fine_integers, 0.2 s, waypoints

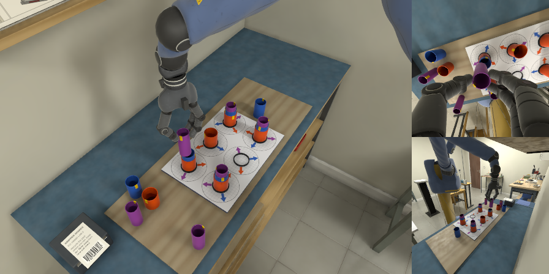R 574 -713 213, -3 9 -100, -90 -43 -1, 29, tips 0 -27 176, 15 26 178, -15 25 177. Camera 583 -109 887, -9 -65 -76, -99 13 0
57439,-71278,21253,-26053,16487,1101,2927,0,-2650,17634,1517,2570,17818,-1517,2483,17748

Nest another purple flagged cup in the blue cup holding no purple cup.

56855,-72655,20392,-25748,16995,1422,1429,0,-1931,17418,1517,1840,17609,-1517,2074,17639
